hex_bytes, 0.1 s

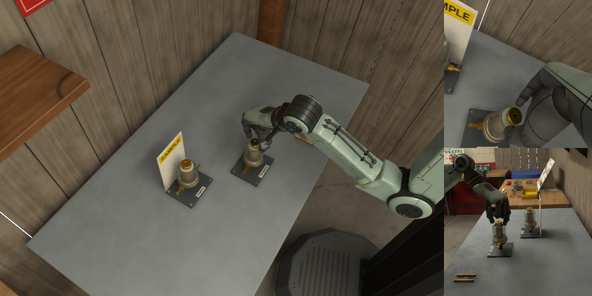R 97 832 605, 0 100 0, -55 0 84, 25, tips 19 26 148, 20 87 150, 8 52 89, -13 48 79. Camera 974, 0 82 57, 100 0 0

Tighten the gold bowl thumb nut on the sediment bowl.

8058038028047FB732C98800800800800800800800800800800800800
